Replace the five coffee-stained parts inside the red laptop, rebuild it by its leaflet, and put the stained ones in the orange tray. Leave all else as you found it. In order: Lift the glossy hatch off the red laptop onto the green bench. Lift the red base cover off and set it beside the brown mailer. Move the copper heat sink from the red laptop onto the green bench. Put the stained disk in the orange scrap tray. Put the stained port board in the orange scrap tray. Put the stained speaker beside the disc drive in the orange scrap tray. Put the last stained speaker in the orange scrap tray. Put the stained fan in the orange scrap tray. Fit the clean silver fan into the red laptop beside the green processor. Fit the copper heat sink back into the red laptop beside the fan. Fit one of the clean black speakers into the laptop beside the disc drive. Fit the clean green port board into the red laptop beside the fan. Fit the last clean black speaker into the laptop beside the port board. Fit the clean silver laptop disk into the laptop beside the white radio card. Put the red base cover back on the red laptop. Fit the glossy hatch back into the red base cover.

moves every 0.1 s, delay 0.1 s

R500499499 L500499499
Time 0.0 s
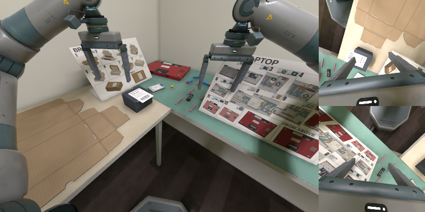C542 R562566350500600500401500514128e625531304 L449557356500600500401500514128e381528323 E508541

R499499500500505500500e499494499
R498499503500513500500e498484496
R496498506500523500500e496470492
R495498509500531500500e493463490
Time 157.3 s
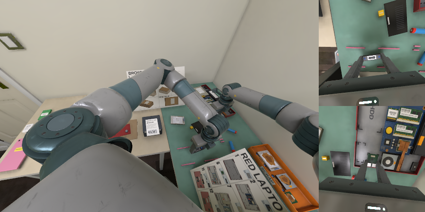C550 R596663358500600500594500535032e612568278 L554659302500600500594500533069e502572365 E540549

R500498499501500500506
hold
hold
R499494499 L501495503500504500500
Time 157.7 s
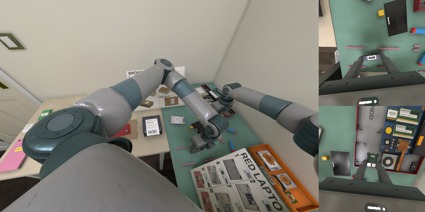C550 R596663358500600500594499535038e612568278 L554659302500600500594500533069e502572365 E540549

R499484499 L505488510500511500500
R502475494 L510484522500520500500
R507470486 L517484534500528500500
R514467474 L521488543500533500500
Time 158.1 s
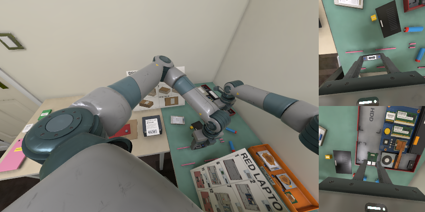C550 R597657357501600501594499535038e613566277 L556656306500600500598500518069e501568366 E540549

R521465462 L524492548501535499500e489481507
R526463452499500500522 L524496550501535499500e492484505
R529464446 L524497550501536499500
R529465443 L524498550500536499500
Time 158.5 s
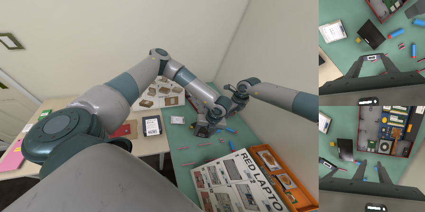C550 R604645345501600501594499535055e626556267 L564653323500600500597500477069e497561368 E540549

R530467443499500501500e537475449 L524498550500536499500
R527470448 L524499550501536499500
R522475457 L524500550501537499500
R515483470 L524501550501537499500
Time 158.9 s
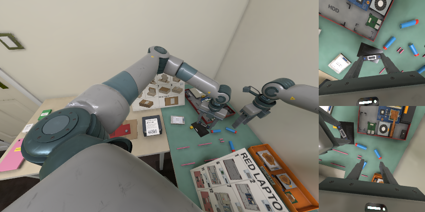C550 R614634327501600501594499535060e639547250 L573653341500600499578500438069e496559369 E540549

R508491483 L523503550501536499500
L521506545501533499500
L516509536501527500500
L510508523501519500500
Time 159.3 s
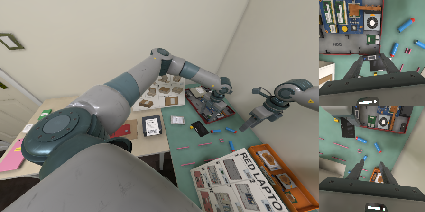C550 R617631321500600500594500535060e643544242 L581655358500600499546499411069e499561368 E540549

L505505511
L501501503
hold
hold
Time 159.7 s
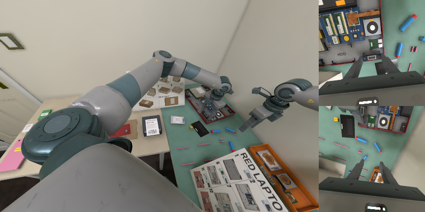C550 R617631321500600500594500535060e643544242 L582657362500600500535500406069e501563366 E540549

R499499500
hold
hold
L499499499500501500500
hold
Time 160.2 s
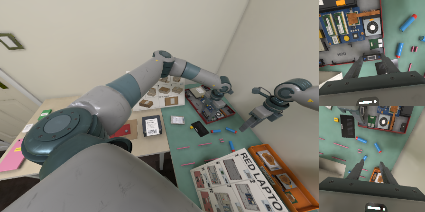C550 R617631321500600500594500535060e643544242 L582657362500600500535500406069e501563366 E540549

hold
L499498500
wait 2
L500501500500499500500
L500505500
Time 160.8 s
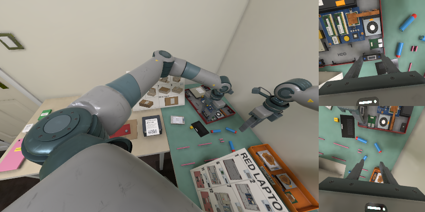C550 R617631321500600500594500535060e643544242 L582656362500600500534500406069e501563366 E540549

L500509499
L500512499
L499511499
L499509499
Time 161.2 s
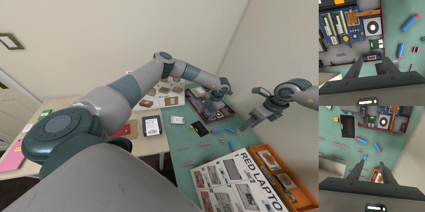C550 R617631321500600500594500535060e643544242 L583659362500600500535500406069e502565366 E540549

L499506499
hold
hold
hold
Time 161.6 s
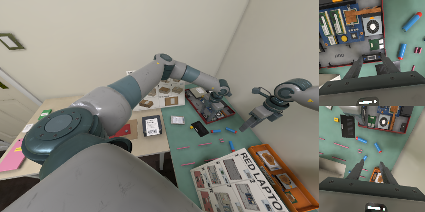C550 R617631321500600500594500535060e643544242 L583662362500600500535500406069e502566366 E540549

hold
hold
L499499500500500499514
L499499500500500499506
hold
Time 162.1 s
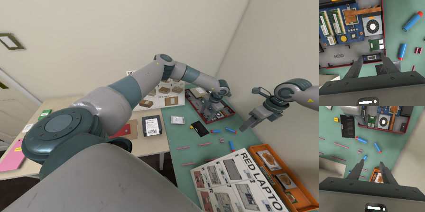C550 R617631321500600500594500535060e643544242 L583662362500600500535500406071e502567366 E540549

hold
L499494499
L499484499
L497478499500504500500
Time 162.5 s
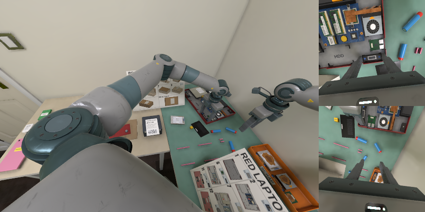C550 R617631321500600500594500535060e643544242 L583662362500600500535500406075e501566366 E540549

L492479498500511500500
L483485497500520500500
L475488497500528500500
L469491496500533500540e478490510
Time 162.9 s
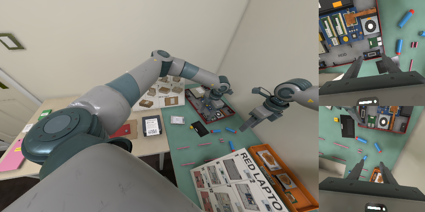C550 R617631321500600500594500535060e643544242 L580656362501600500524500403075e498562368 E540549

L466493495500536501500
L465495495500537501500
L465497496500537500500
L465498496499536500500
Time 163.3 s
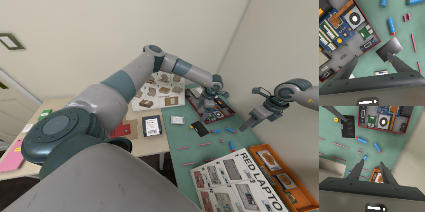C550 R617631321500600500594500535060e643544242 L570653361500600500483500401115e489559371 E540549

L465499495499536500500
L465499495500536501500
L466500495500537501500
L466500495500537501500
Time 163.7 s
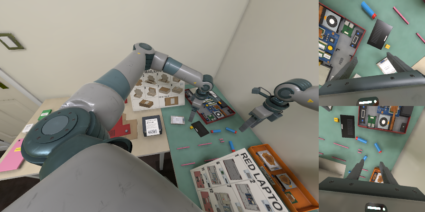C550 R617631321500600500594500535060e643544242 L558653359501600500442500418115e478558374 E540549

L466500495500537500500e474497504
L465501495500536500500e475496503
L465503496500536500500
L466507495500536501500
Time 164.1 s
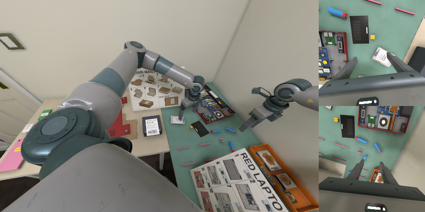C550 R617632321500600500594500535060e643544242 L546654358501600500413501451115e468557376 E540549

L467511495500537501500
L473512496500533501500
L480513497499527500500
L489511498499519500500
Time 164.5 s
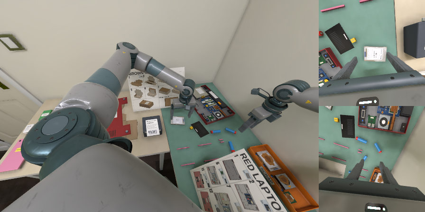C550 R617633321500600500594500535060e644545242 L535658357500600500400500493115e459558376 E540549

L494507498
hold
hold
hold
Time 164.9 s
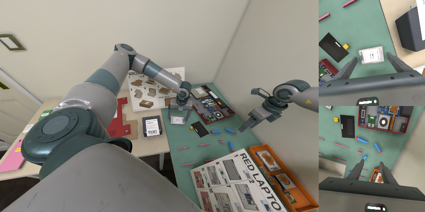C550 R617633321500600500594500535060e644545242 L532661356500600499400500510115e457559376 E540549

hold
hold
hold
L501499499
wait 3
L500503499501498500500
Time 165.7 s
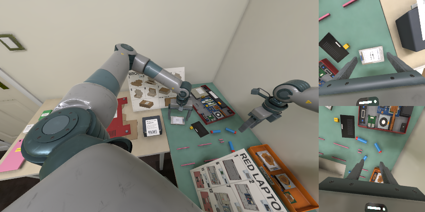C550 R617633321500600500594500535060e643545242 L532661356500600499400500509115e457560376 E540549

L500507499502496500500
L500513499
L500516499
L500513499
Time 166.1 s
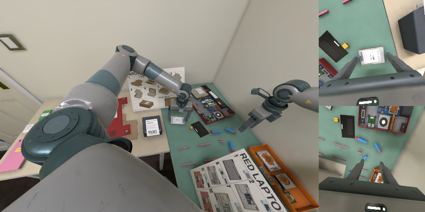C550 R617633321500600500594500535060e644545242 L533664356500600501400500506115e458561376 E540549

L499508499
hold
hold
hold
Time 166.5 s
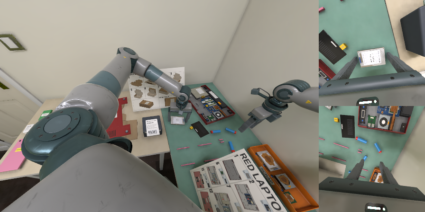C550 R617633321500600500594500535060e644545242 L532667356500600501400500506115e458563376 E540549

L500499499500500500460
L500499499500500500460
L500499499500500500460
L500499499500500500490
L500497499500500500490
L500493499500500500490
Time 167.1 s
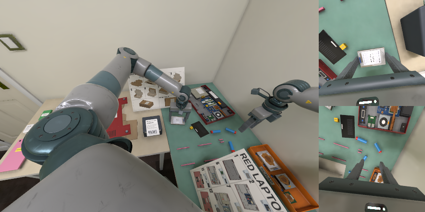C550 R617633321500600500594500535060e643545242 L532667356500600501400500506099e458563376 E540549

L500487499
L500481499
L499481499
hold
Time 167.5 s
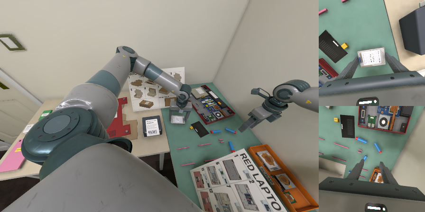C550 R617633321500600500594500535060e643545242 L532664356500600501400500506099e457562376 E540549

hold
L500498499
hold
hold
L502490501500497500500
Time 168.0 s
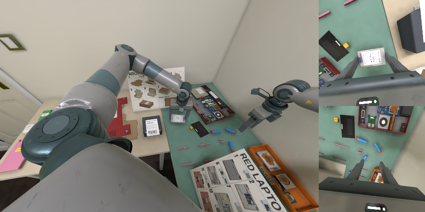C550 R617633321500600500594500535060e643545242 L532661356500600500400500506099e457560376 E540549

L506483504500492500500
L515479510500482500500
L523480516500473500500
L530485520500465500500
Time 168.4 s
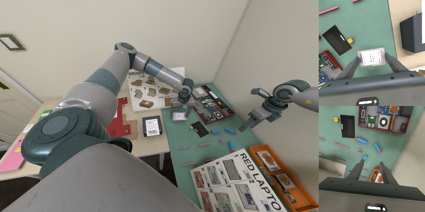C550 R618633321500600500594500535060e644545242 L536656359500600500400500492099e458558376 E540549

L533489523501461499500
L533494524501460499500e528500498
L533497525501460499500
L533498525500459499500
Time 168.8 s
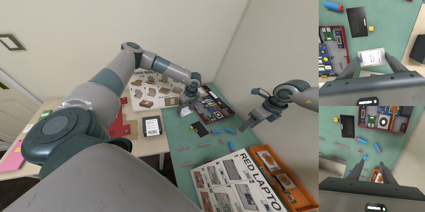C550 R617632321500600500594500535060e643544242 L547653367500600500414500449099e465557376 E540549

L533499525501460499500
L532499526501464499500
L531499527501468499500
L531498527500467498500
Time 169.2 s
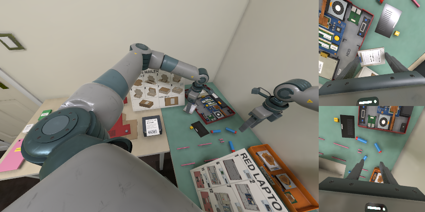C550 R617632321500600500594500535060e643544242 L558653376500600500446500416099e475558375 E540549

L530498527501464498500
L529498526501461499500
L528499525501460499500
L526503525500460499500
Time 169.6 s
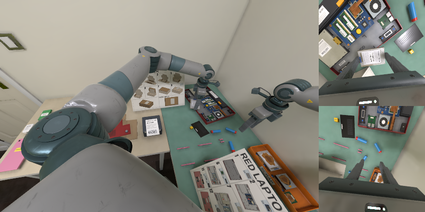C550 R617632321500600500594500535060e643544242 L568652386501600500488500401099e485561372 E540549

L524508523500461499500
L517512517501470499500
L511514511501481500500
L504511505501491500500
